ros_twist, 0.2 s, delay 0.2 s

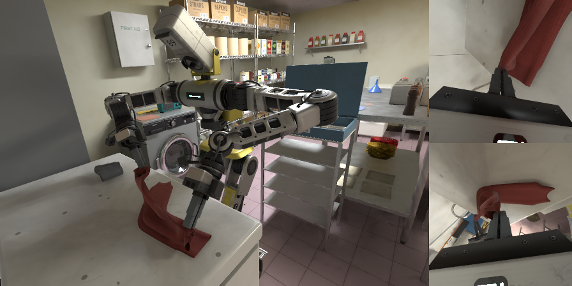R 443 94 968, 5 57 -82, -68 -57 -45, 3. L 481 378 920, 69 10 -72, -71 -10 -70, 4. Base. Camera 717 721 1266, -66 -67 -34, -70 71 -6

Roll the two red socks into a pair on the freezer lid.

right_twist: {linear: {x: -0.026, y: -0.004, z: -0.032}, angular: {x: 0.00, y: 0.00, z: 0.00}}
right_gripper: {position: 0.005}
left_twist: {linear: {x: -0.022, y: 0.004, z: -0.015}, angular: {x: 0.00, y: 0.00, z: 0.00}}
left_gripper: {position: 0.006}
cmd_vel: {linear: {x: 0.000, y: 0.000}, angular: {z: 0.00}}
